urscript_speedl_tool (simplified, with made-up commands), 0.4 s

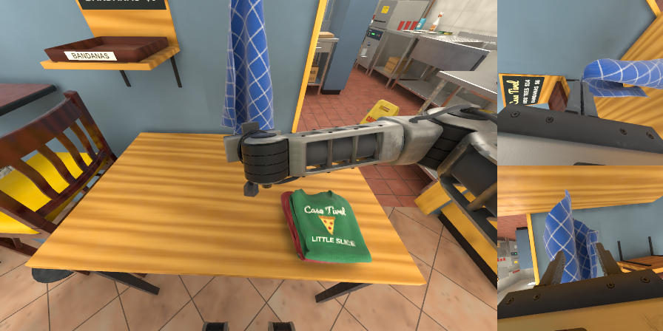R -6 255 354, -14 47 87, -98 5 -18, 54. L -14 -31 469, -21 53 82, 22 84 -49, 2. Base. Head 0 45. Camera 526, 0 71 71, 100 0 0

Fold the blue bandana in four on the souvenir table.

right: speedl(in_tool([-0.028, 0.052, 0.025, 0.11, -0.05, 0.19]), a=5)
right: rq_move(129)
left: speedl(in_tool([0.005, 0.001, 0.000, 0.02, -0.03, -0.02]), a=5)
left: rq_move(247)
set_base([0.000, 0.000, 0.000])
set_head([0.00, 0.00])
